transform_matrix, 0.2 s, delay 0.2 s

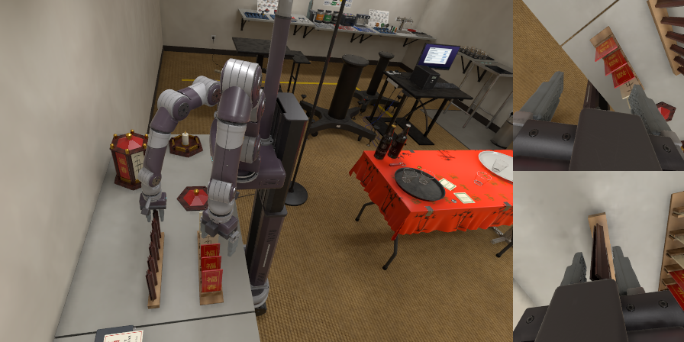R 376 128 156, 0 0 -100, -100 1 0, 40. L 154 420 361, 0 0 -100, 71 -71 0, 94. Base. Camera 232 961 1105, -22 -74 -63, -97 18 13
right matrix: -0.007 -1.000 0.000 0.376 -1.000 0.007 0.003 0.128 -0.003 0.000 -1.000 0.156; gripper: 0.040
left matrix: 0.709 0.705 0.000 0.154 0.705 -0.709 0.004 0.420 0.003 -0.003 -1.000 0.361; gripper: 0.094
base: 0.000 0.000 0.000

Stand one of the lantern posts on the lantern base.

right gripper: 0.000
left matrix: 0.709 0.705 0.000 0.153 0.705 -0.709 0.004 0.420 0.003 -0.003 -1.000 0.361
